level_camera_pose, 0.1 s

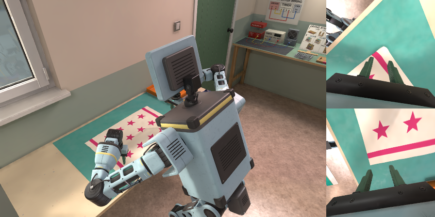R 69 969 1309, 0 100 0, -73 0 68, 48. L -275 1021 891, 0 100 0, -100 0 6, 40. Base. Camera 1091, -1 58 81, 100 2 0
R517742577500600500427500568048 L431755473500600500400500506040 B500500500

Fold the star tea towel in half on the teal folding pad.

R519745575500600500427500568047 L433754472500600500402500521040
